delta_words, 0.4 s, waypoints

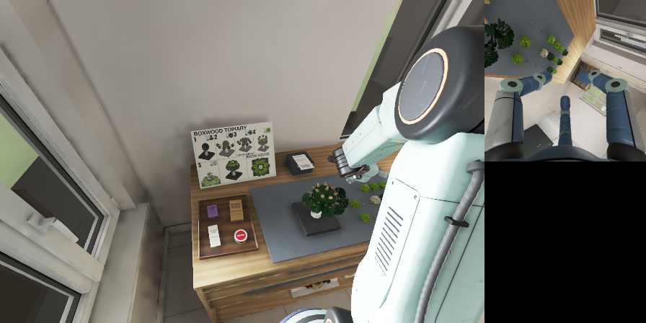R 446 496 502, 64 60 47, 61 -78 16, 48, tips 0 -32 146, 28 16 146, -28 16 146. Base. Head -20 42. Camera 1580, 0 67 74, 100 0 0

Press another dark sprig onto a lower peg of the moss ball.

R right 76 down 18 away 8 tipnear 14 ccw 17 tipright 4 open 1t500500500i501501500m500500500 B500500500 E501500
